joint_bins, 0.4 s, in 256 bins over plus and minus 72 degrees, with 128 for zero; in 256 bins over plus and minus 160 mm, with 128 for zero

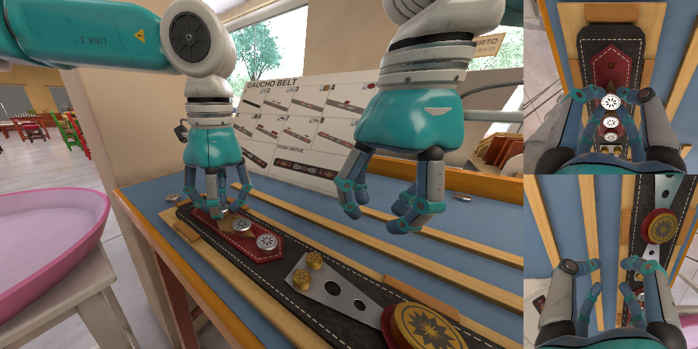R joints 77 36 -64 114 85 -98 -15, 367 -83 942, 0 0 -100, -27 96 0, 40, tips 0 -27 123, 27 0 123, 0 27 123, -27 0 123. L joints 79 46 -75 113 -95 85 99, 394 132 902, 0 0 -100, 96 27 0, 26, tips 0 20 123, 19 0 123, 0 -19 123, -20 0 123. Torso joints 429. Base. Camera 168 18 1058, 91 18 -38, 19 -98 0

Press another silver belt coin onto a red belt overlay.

128 128 128 128 128 128 128 82 128 128 128 128 128 128 128 128 128 128 128 128 127 127 127 128 126 127 128 22 128 128 128 128 128 128 128 128 128 128 128 128 128 128 128 128
